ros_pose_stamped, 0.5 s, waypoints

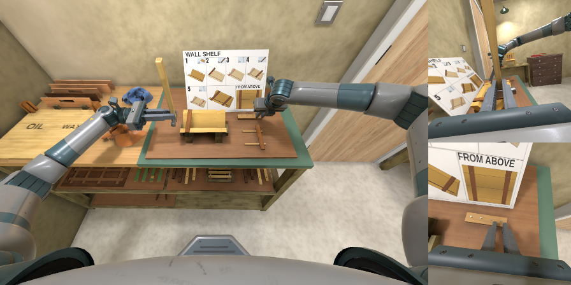R 731 -235 55, 50 1 -87, 1 -100 0, 17. L 619 172 162, 5 -100 0, -100 -5 0, 15. Base. Head 0 52. Camera 131 1 601, 61 0 -79, 0 -100 0
right_pose: {position: {x: 0.7308, y: -0.2346, z: 0.0546}, orientation: {x: -0.966, y: -0.005, z: -0.258, w: 0.003}}
right_gripper: {position: 0.0171}
left_pose: {position: {x: 0.6186, y: 0.1718, z: 0.1619}, orientation: {x: 0.512, y: -0.489, z: 0.512, w: 0.486}}
left_gripper: {position: 0.0149}
base: {forward: 0.0000, left: 0.0000, turn_left: 0.000}
head: {pan: -0.001, tilt: 0.908}

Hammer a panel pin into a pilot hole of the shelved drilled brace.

right_pose: {position: {x: 0.7404, y: -0.2380, z: 0.0470}, orientation: {x: -0.960, y: -0.005, z: -0.281, w: 0.002}}
right_gripper: {position: 0.0099}
left_pose: {position: {x: 0.6186, y: 0.1722, z: 0.1619}, orientation: {x: 0.511, y: -0.489, z: 0.513, w: 0.487}}
left_gripper: {position: 0.0000}
base: {forward: 0.0001, left: 0.0000, turn_left: 0.000}
